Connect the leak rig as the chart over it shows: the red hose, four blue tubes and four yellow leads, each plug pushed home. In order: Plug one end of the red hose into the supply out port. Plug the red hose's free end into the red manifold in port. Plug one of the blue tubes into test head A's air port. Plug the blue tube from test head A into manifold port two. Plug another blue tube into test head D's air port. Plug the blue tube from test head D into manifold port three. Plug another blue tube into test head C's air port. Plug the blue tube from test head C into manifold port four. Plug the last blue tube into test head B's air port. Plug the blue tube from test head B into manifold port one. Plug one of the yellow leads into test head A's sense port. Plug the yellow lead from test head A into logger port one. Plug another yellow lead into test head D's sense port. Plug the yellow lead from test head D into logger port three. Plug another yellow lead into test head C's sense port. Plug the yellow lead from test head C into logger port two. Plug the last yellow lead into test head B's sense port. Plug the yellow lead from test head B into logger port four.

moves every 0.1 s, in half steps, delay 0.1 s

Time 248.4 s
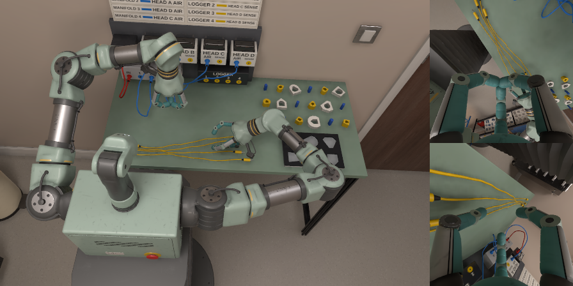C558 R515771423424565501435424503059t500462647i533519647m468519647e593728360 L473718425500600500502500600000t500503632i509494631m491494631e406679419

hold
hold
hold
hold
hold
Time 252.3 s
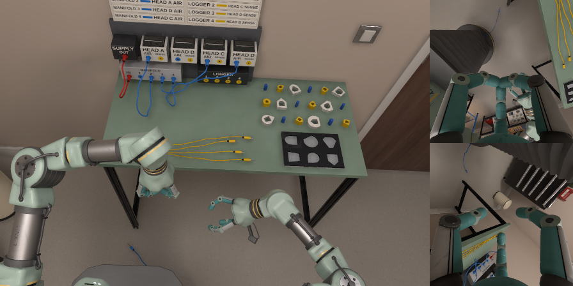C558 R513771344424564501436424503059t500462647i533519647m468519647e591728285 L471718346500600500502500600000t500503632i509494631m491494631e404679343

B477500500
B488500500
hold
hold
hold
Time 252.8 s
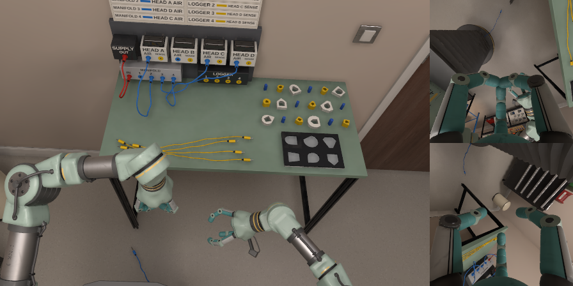C558 R513772336424564501436424503059t500462647i533519647m468519647e591728274 L471719338500600500502500600000t500503632i509494631m491494631e403679332

hold
hold
hold
hold
hold
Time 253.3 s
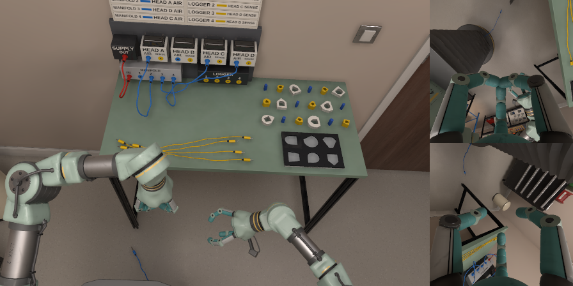C558 R513771336424564501436424503059t500462647i533519647m468519647e591727273 L471718337500600500502500600000t500503632i509494631m491494631e403679332

hold
hold
hold
hold
B500497500
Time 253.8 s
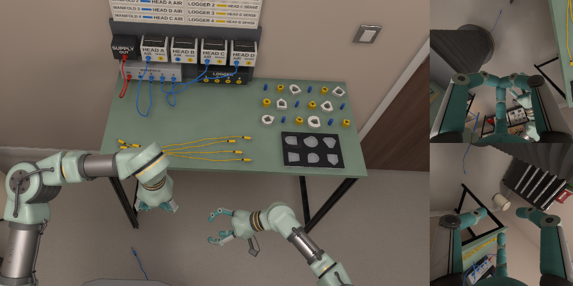C558 R513771336424564501436424503059t500462647i533519647m468519647e591728274 L471718338500600500502500600000t500503632i509494631m491494631e403679332

B500491500
B500482500
B500473500
B500464499
B500457499
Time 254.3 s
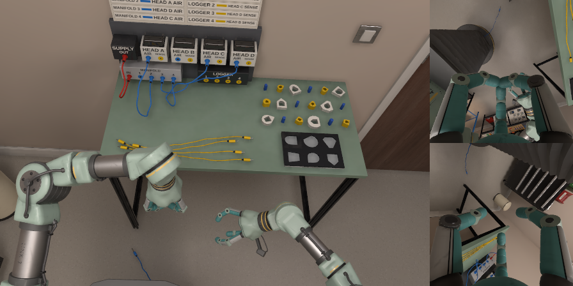C558 R521771336424565501435424503059t500462647i533519647m468519647e598728273 L479718338501600500502500600000t500503632i509494631m491494631e411679332

B499451499
B499446500
B500442500
B500441499
B500441499
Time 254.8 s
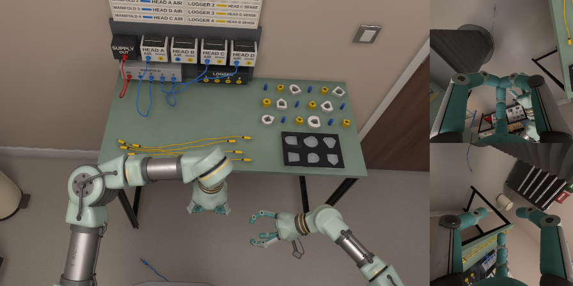C558 R550771335424564501436424503059t500462647i533519647m468519647e625728272 L508718337500600500502500600000t500503632i509494631m491494631e438679331

B500441499
B500444499
B500448499
B500454500
B500460500
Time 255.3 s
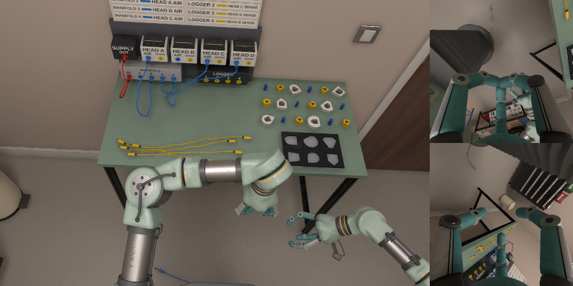C558 R581772334423564501436423503059t500462647i533519647m468519647e656728271 L539718336500600500502500600000t500503632i509494631m491494631e468679331

B500468499
B500476499
B499486500
hold
hold
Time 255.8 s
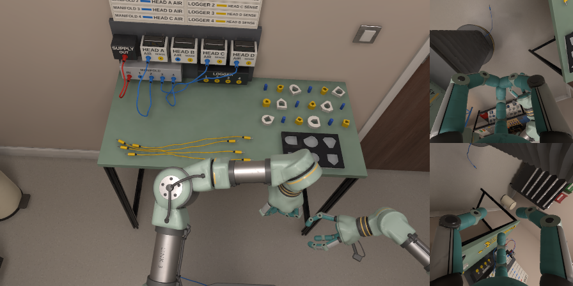C558 R594772334423564501436423503059t500462647i533519647m468519647e671728271 L552719335500600500503500600000t500503632i509494631m491494631e483679331

hold
hold
hold
hold
hold
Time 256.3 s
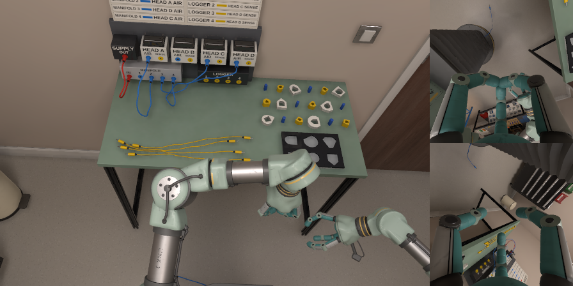C558 R593771334424565501436424503059t500462647i533519647m468519647e671728270 L551718335500600500502500600000t500503632i509494631m491494631e484679330

hold
hold
hold
hold
hold
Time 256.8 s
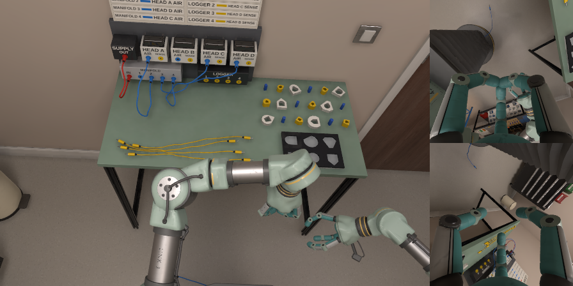C558 R593771334424565501436424503059t500462647i533519647m468519647e671728270 L551718335500600500502500600000t500503632i509494631m491494631e484679330

hold
R498502498 L498502496
R498510498e498516504 L496510496e502514500
R498522498e498526504 L496522498e502526500
R498532498e498538504 L498532498e504538500
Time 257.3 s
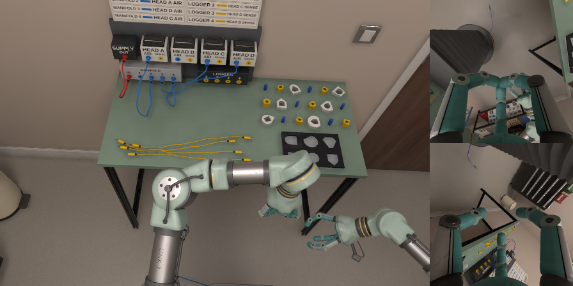C558 R593773334424564501436424503059t500462647i533519647m468519647e671728270 L551720335500600500502500600000t500503632i509494631m491494631e484679330

R498540498e498546504 L498540498e504544500
R498548498e498552504 L498550498e502552502
R498558496e498556504 L498560496e500560504
R498556498e498556504 L498558496e502560504
R498552498e498554504 L498552498e502556502
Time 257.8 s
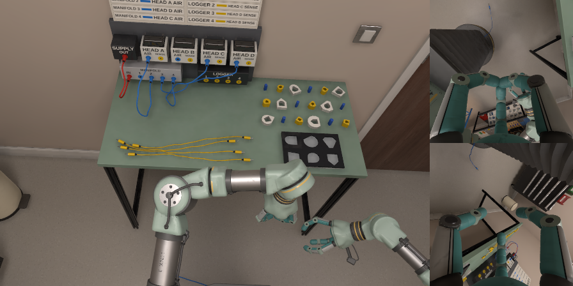C558 R593784333424564501436424503059t500462647i533519647m468519647e671738270 L551731335500600500503500600000t500503632i509494631m491494631e484689331

R498548498e498552504 L498546498e502550500
R498546498e498550504 L498546498e502550500
R498544496e498550504 L498546496e502548500
R498542498e498550504 L498544496e502548500
R498542498e498548504 L498544496e502548500
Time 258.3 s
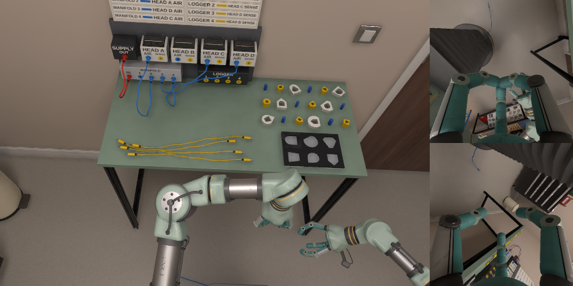C558 R593795333424564501436424503059t500462647i533519647m468519647e671749271 L551742335500600500503500600000t500503632i509494631m491494631e484701331

R498546498e498550504 L498546498e502550500
R498548498e498552504 L498548498e502552500
R498550498e498554502 L498550498e502554500
R498548498e498554502 L498548498e502554500
R498550498e498554502 L498550498e502554500
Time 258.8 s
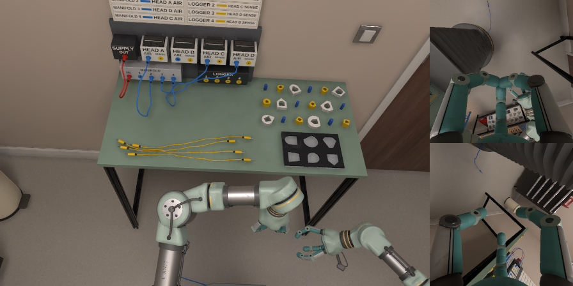C558 R593805334424564501436424503059t500462647i533519647m468519647e671760271 L551752335500600500502500600000t500503632i509494631m491494631e484712331

R498548498e498554502 L498548496e502552500
R498546498e498552502 L498546496e502552500
R500546498e498552502 L498548498e502552500
R500548498e498552502 L498550498e502554500
R500550498e498554502 L498552498e502554500
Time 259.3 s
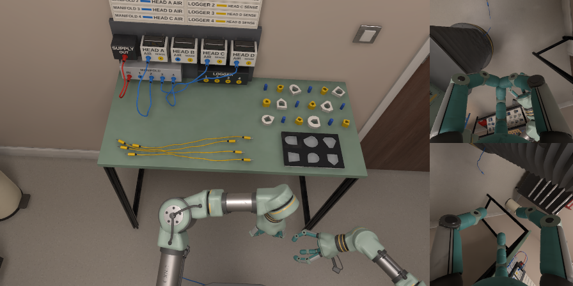C558 R593817333424564501436424503059t500462647i533519647m468519647e671771271 L551764335500600500503500600000t500503632i509494631m491494631e484723331

R498550498e498554504 L498550498e502554500
R498550498e498554504 L498550498e502554500
R498550498e498556504 L498550498e502554500
R498552498e498556504 L498550498e502556502
R498548498e498554502 L498548498e502552500
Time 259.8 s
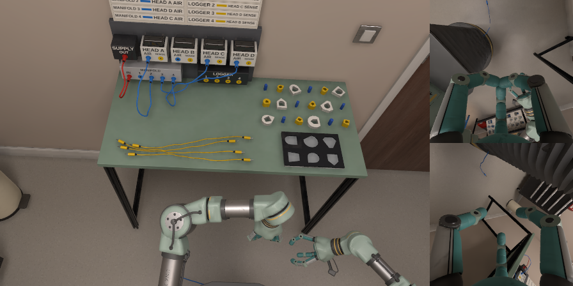C558 R593829333424564501436424503059t500462647i533519647m468519647e671783271 L551776335500600500502500600000t500503632i509494631m491494631e484735331

R498548498e498552502 L498548496e502552500
R498544498e498552502 L498546496e502550500
R498540498e500548502 L498540498e504546498
R500532498e500544502 L498532498e504540496
R500520498e500532502 L498522498e504528496
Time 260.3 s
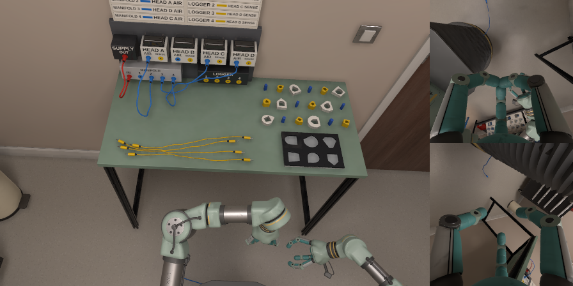C558 R593839333424564501436424503059t500462647i533519647m468519647e671794271 L551786335500600500502500600000t500503632i509494631m491494631e484745331

R498510498
hold
hold
hold
hold
R500498498
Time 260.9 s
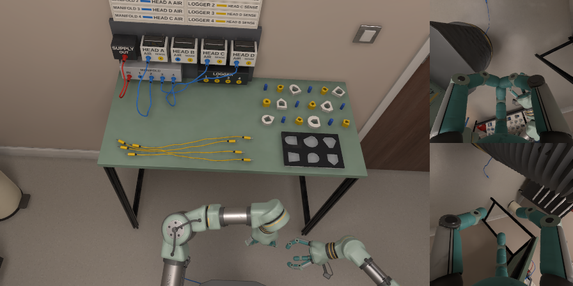C558 R593841333424564501436424503059t500462647i533519647m468519647e671798271 L551788335500600500502500600000t500503632i509494631m491494631e484749330

L496502498
L477530506502500498500t500504500i501500500m498500500
L453564515t500516502i510495501m490495501
L432592523504500496500t500524501i516491502m484491502
L426600522504500496500t500522501i515491501m485492501
L424602522504500496500
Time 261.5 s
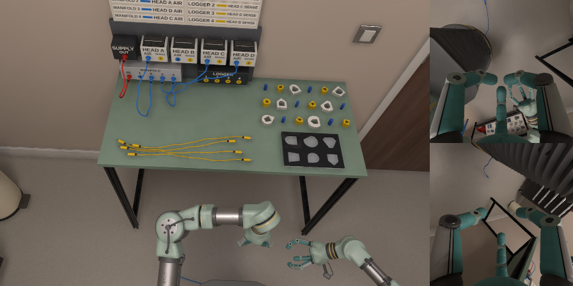C558 R593841333424564501436424503059t500462647i533519647m468519647e671798270 L545797338501600501503499600022t500518633i517490632m483490632e476756334

L426602520504500496500
L424604522504500496500t500501500e415590511
L422604522504500496500t500500499m500499500e412592503
L422604522504500496500
L424604522504500496500
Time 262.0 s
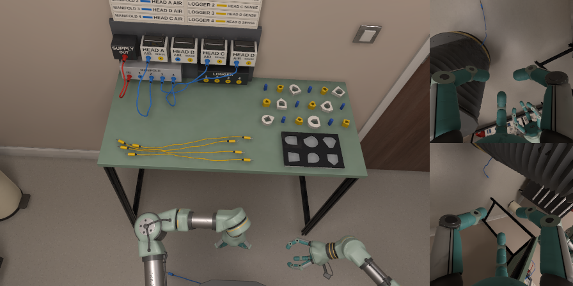C558 R593841333424564501436424503059t500462647i533519647m468519647e671798270 L529820343505600504502496600045t500531633i526485632m474485632e457775337

L424602522504500496500
L424604524504502496500
L428604520506502495500
L431604515506500495500
L438608506507500493500
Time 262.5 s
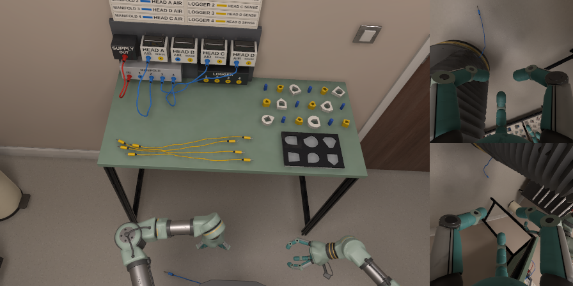C558 R593841333424564501436424503059t500462647i533519647m468519647e671798270 L514841348508599506503494600045t500530633i526485632m474485632e439792333

L442612502509500491500
L445616494509500489500
L447616489511500489500
L450618485511500487500
L452620485511502487500
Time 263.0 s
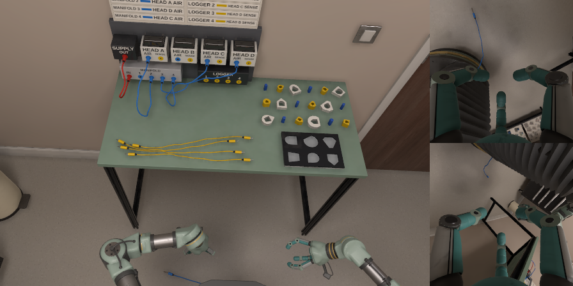C558 R593841333424564501436424503059t500462647i533519647m468519647e671798270 L500869349515598512502487599045t500530633i526485632m474485632e424809322

L450620485511502487500
L450620487513500487500
L450618487513500487500
L452618485511500487500
L458616482511500489500
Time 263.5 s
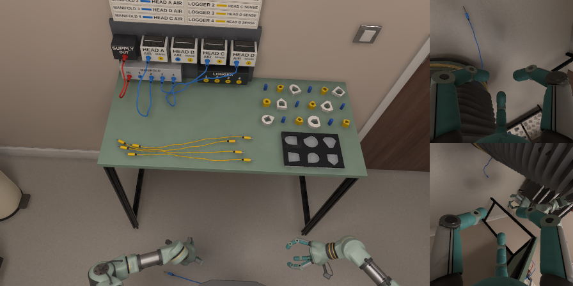C558 R593841333424564501436424503059t500462647i533519647m468519647e671798270 L491893347524595519502480598045t500530633i526485632m474485632e413825306

L464616480511500489500
L477612476511502489500
L487608475509502489500e508554457
L501602472509500491500e518556464
L509600469509500491500e525558465
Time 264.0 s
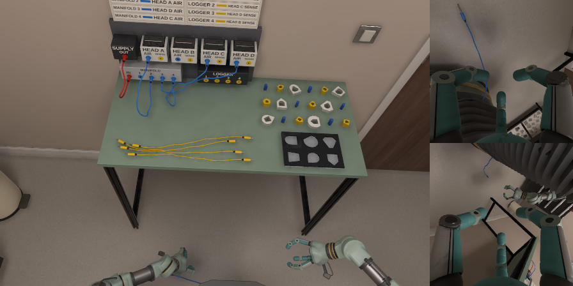C558 R593841333424565501436424503059t500462647i533519647m468519647e671798270 L483921343533591526500472596045t500530633i526485632m474485632e410838293

L514598464507500491500
L516600462507500491500
L518600462507500493500
L520598462507500493500
L518598464507500493500e554574438
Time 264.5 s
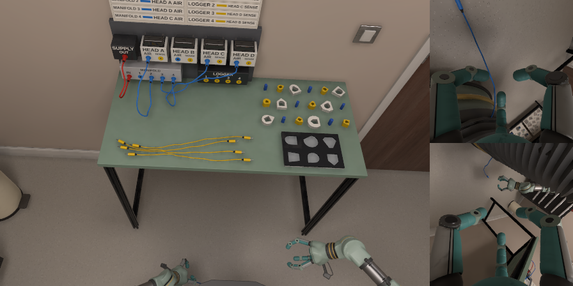C558 R593841333424565501436424503059t500462647i533519647m468519647e671798270 L487943335539587531499467595045t500530633i526485632m474485632e417851284

L518598464507500491500e561576433
L518602462507500491500e570572436
L517596466507500493500e574560454
L511568475506500495500
L505534487
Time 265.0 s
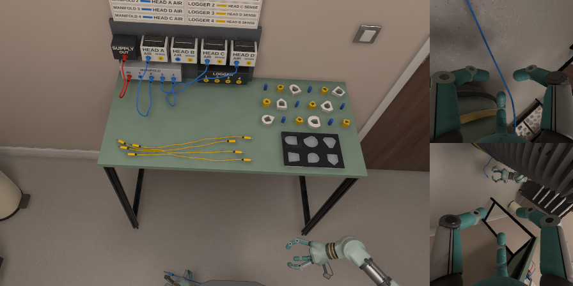C558 R593841333424565501436424503059t500462647i533519647m468519647e671798270 L491963329544583534497463593045t500530633i526485632m474485632e430866272

hold
hold
hold
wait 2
L502498500
hold
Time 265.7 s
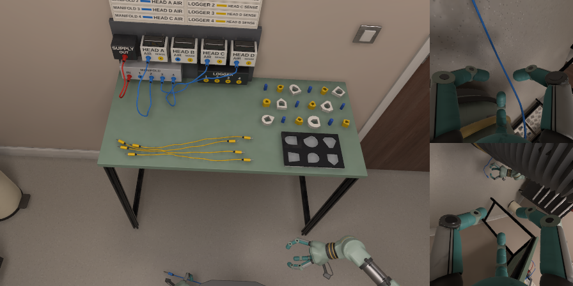C558 R593841333424564501436424503059t500462647i533519647m468519647e671798270 L492970326545582536497462592045t500530633i526485632m474485632e434869271

L502500500
hold
hold
hold
L509512505
L517528512
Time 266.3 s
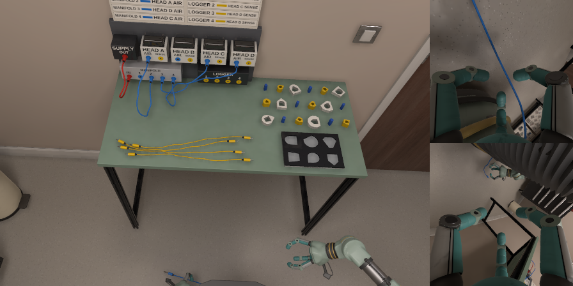C558 R593841333424564501436424503059t500462647i533519647m468519647e671798270 L492970326545582536497462592045t500530633i526485632m474485632e434869271

L526538517
L526540519
L526538519
L524538520
L522540520
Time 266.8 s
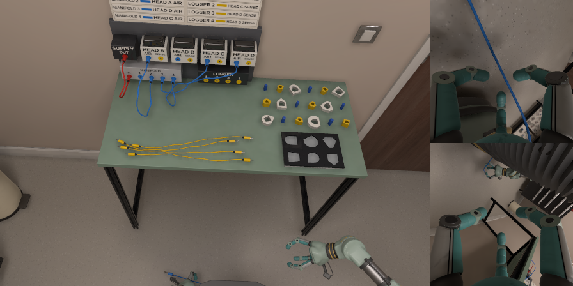C558 R593841333424565501436424503059t500462647i533519647m468519647e671798270 L498979330545582535497462592045t500530633i526485632m474485632e445870281

L518536520
L514522519
hold
L502500504
Lt500498500i497502500m503502500
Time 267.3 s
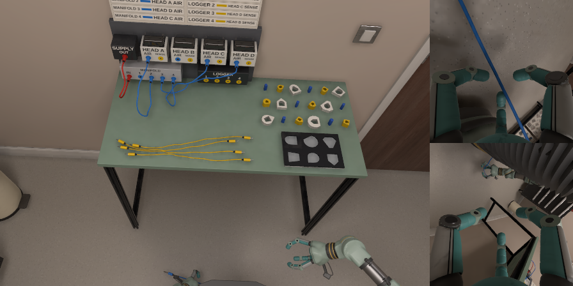C558 R593841333424564501436424503059t500462647i533519647m468519647e671798270 L501985333545582536497462592045t500530633i526485632m474485632e463871289

Lt500497500i496502500m504503500
Lt500494500i496502500
Lt500495500i496502500m504502500
Lt500496500i496502500m504502500
Lt500497500i496503500m504502500
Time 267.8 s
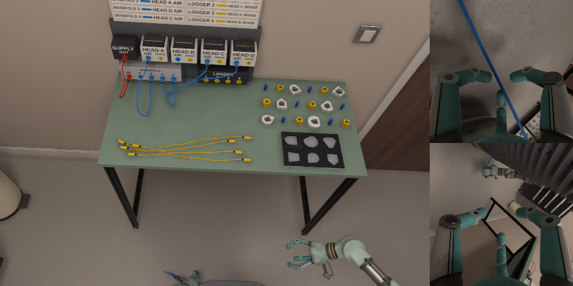C558 R593841333424564501436424503059t500462647i533519647m468519647e671798270 L501985334545582536497462592035t500525633i522487632m478487632e463871289

Lt500497500i496503500m504502500
Lt500497500i496503500m504502500
Lt500497500i496502500m504502500
Lt500496500i496502500m504503500
Lt500496500i496502500m504503500
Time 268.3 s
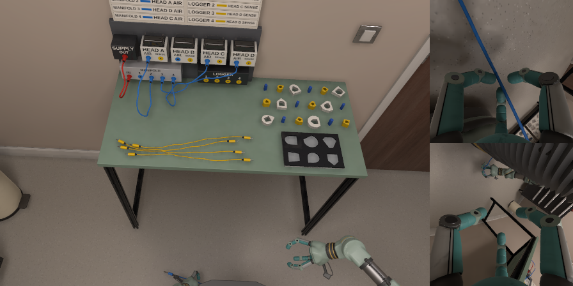C558 R593841333424564501436424503059t500462647i533519647m468519647e671798270 L501985333545582536497462592022t500520633i516491632m484490632e463871289

Lt500496500i496502500m504503500
Lt500496500i496502500m504502500
Lt500496500i496502500m504502500
Lt500495500i496503500m504502500
Lt500495500i496503500m504502500
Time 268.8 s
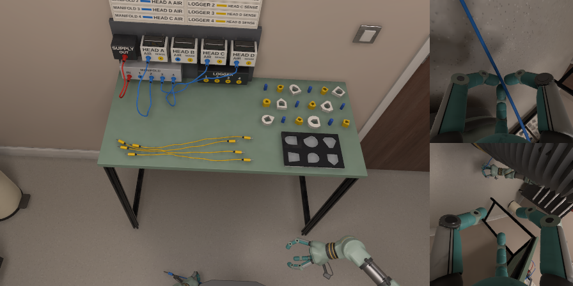C558 R593841333424564501436424503059t500462647i533519647m468519647e671798270 L501985333545582536497462592009t500514633i511494632m490494633e463871289

Lt500495500i496503500m504503500
Lt500495499i495503499m504503500
Lt500498499i494503499m505503500
Lt500499499i498501498m506503499
Lm506504499
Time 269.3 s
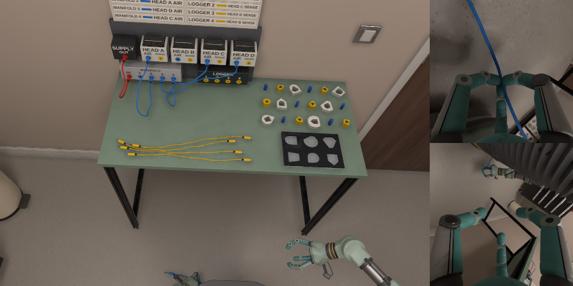C558 R593841333424564501436424503059t500462647i533519647m468519647e671798270 L501985333545582536497462592002t500510634i508495635m494497634e463871289

Lt500495497i495503495m504502496
Lt500493496i491506494m505503494
Lt500493495i490506493m506504493
Lt500494496
hold
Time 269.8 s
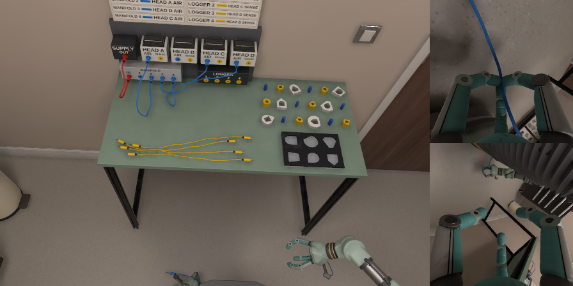C558 R593841333424564501436424503059t500462647i533519647m468519647e671798270 L501985333545582536497462592000t500509633i507495634m497497633e463871289

L498496496
L491482487500498500500m506504495
L482466480
L478450478
L476444482502502498500
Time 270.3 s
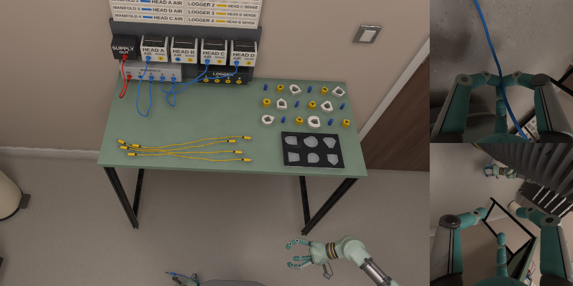C558 R593841333424564501436424503059t500462647i533519647m468519647e671798270 L499982331544582536495462593000t500509633i507495634m496497633e456871287

L474442487
L471440489502502500500
L475438495500500502500
L478436502498500504500
L483432514495500507500e456484484
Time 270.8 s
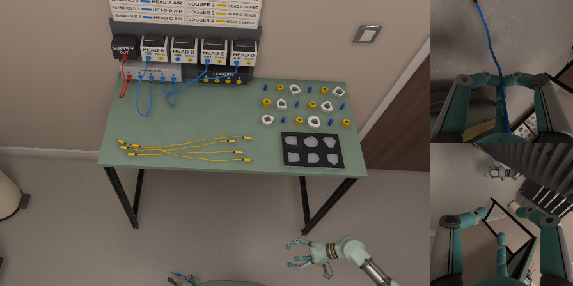C558 R593841333424564501436424503059t500462647i533519647m468519647e671798270 L494970328544583535497462593000t500509633i507495633m496497633e438871271

L488428521493500509500e460480504
L491426531491498511500e466476520
L491424533491498511500
L492426535491498511500
L492426535491500511500
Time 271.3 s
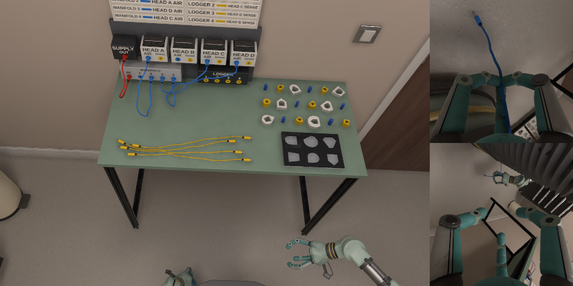C558 R593841333424564501436424503059t500462647i533519647m468519647e671798270 L491955333537588531499468595000t500509633i507495633m496497633e430866270

L492428537491500511500
L492428537489500511500
L495446527
L497468514494500505500
hold
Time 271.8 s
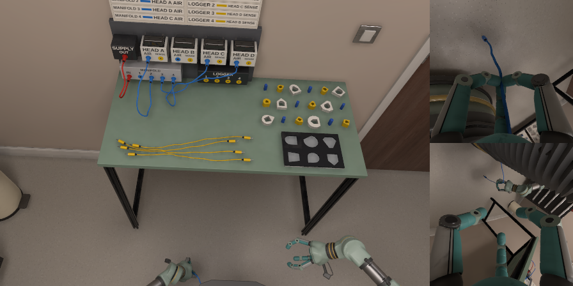C558 R593841333424564501436424503059t500462647i533519647m468519647e671798270 L489941341530592525501474597000t500509633i507495633m496497633e425860279

hold
hold
hold
hold
hold
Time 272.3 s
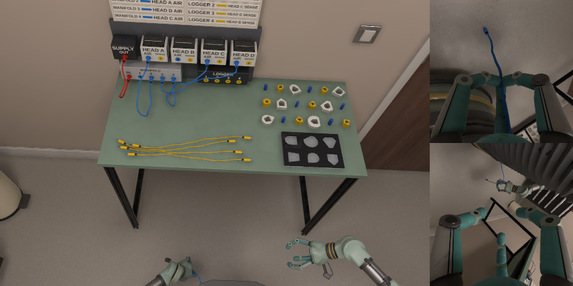C558 R593841333424564501436424503059t500462647i533519647m468519647e671798270 L489940341530592524501475597000t500509633i507495633m496497633e425860281

L500496500
R498492498 L500492500
R498484498e498488504 L500484500e500486504
R498474498e498478504 L498476500e500474504
R500464500e498466504 L498466500e500464502
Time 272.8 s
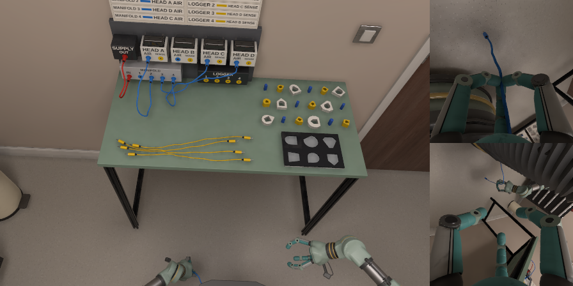C558 R593840333424564501436424503059t500462647i533519647m468519647e671797270 L489939341530592524501475597000t500509633i507495633m496497633e425859281

R500458500e498460504 L498458498e500458502
R500448498e498454504 L500448498e500452500
R498438498e500448502 L500438500e498446502
R498436498e500446502 L500436500e498444502
R498438498e498446504 L500438500e498444502
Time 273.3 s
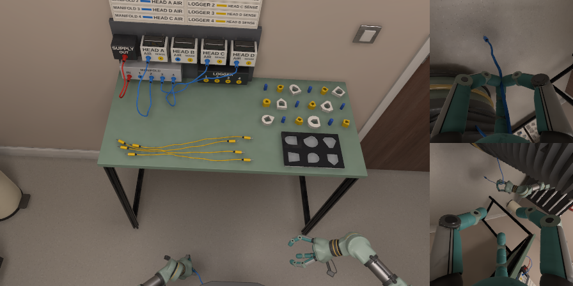C558 R593830333424564501436424503059t500462647i533519647m468519647e671788270 L489929341530592524501475597000t500509633i507495633m496497633e424850281

R500442498e498448502 L500442498e500446502
R500444498e498448502 L500446498e500448500
R500446498e498450502 L500446498e500448500
R498444498e498448504 L500444498e500448500
R498446498e498450504 L498446500e500448502
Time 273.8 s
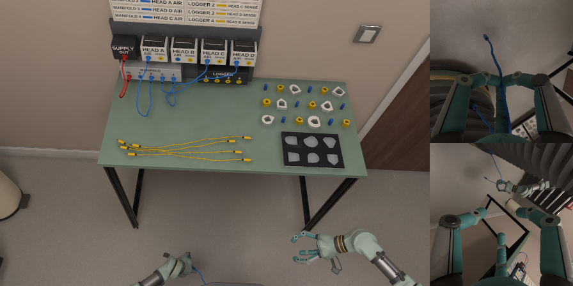C558 R593819333424564501436424503059t500462647i533519647m468519647e671776270 L489918341530592524501475597000t500509633i507495633m496497633e424838281

R498448498e498450504 L498448500e502450502
R498448498e498450504 L498448500e500450502
R500450498e498452504 L500450500e502452502
R500450498e498454504 L500452498e502452502
R500448498e498454504 L500448498e502450502
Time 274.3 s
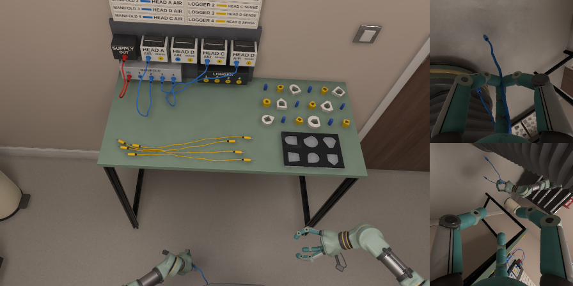C558 R593806333424565501436424503059t500462647i533519647m468519647e671765270 L489905341530592524501475597000t500509633i507495633m496497633e424827281

R498448498e498450504 L500448498e502448502
R498444498e498448504 L500444498e502448502
R498448498e498450504 L500448500e502448502
R498444498e498450504 L500446500e502448502
R500444498e498448504 L500446500e500448502
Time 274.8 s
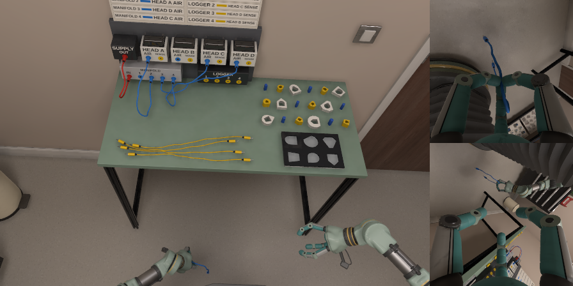C558 R593795333424565501436424503059t500462647i533519647m468519647e671754270 L489894341530592524501475597000t500509633i507495633m496497633e424816281

R500446498e498450504 L500446498e500450500
R500448498e498452504 L498448498e500450500
R498450498e498452504 L498448498e502450500
R498446498e498450504 L498446498e500448502
R498448498e498450504 L500448498e502450502
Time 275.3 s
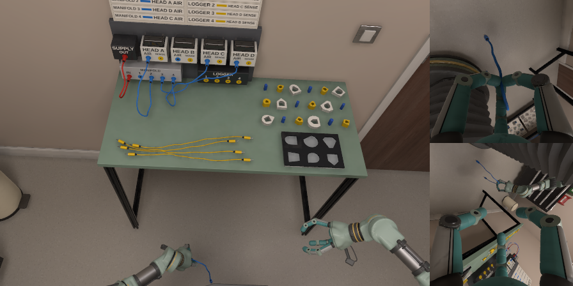C558 R593784333424564501436424503059t500462647i533519647m468519647e671743270 L489883341530592524501475597000t500509633i507495633m496497633e424804281

R498448498e498452504 L500448498e502450502
R498448498e498450504 L500448500e502450502
R498446498e498450504 L500446500e502450502
R498446498e498450504 L500448500e502450502
R500450498e498452504 L500450498e502450502
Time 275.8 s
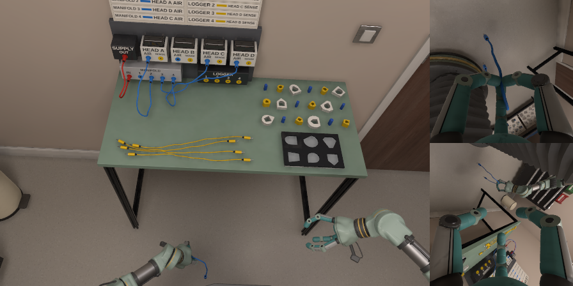C558 R593773333424564501436424503059t500462647i533519647m468519647e671732270 L489872341530592524501475597000t500509633i507495633m496497633e424793281

R500456498e498454504 L500456498e504452502
R500466498e498460504 L500466498e506460501
R498474498e498472504 L498476498e506472499
L498486498e502486500
hold
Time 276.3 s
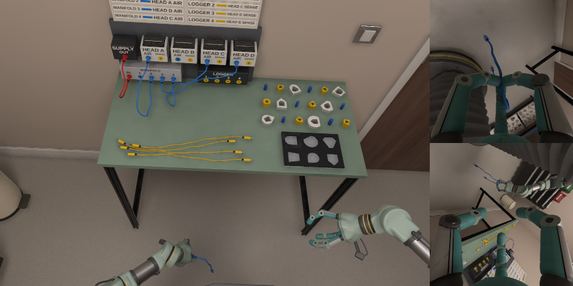C558 R593766333424565501436424503059t500462647i533519647m468519647e671722270 L489865341530592524501475597000t500509633i507495633m496497633e425784281

hold
hold
hold
hold
hold
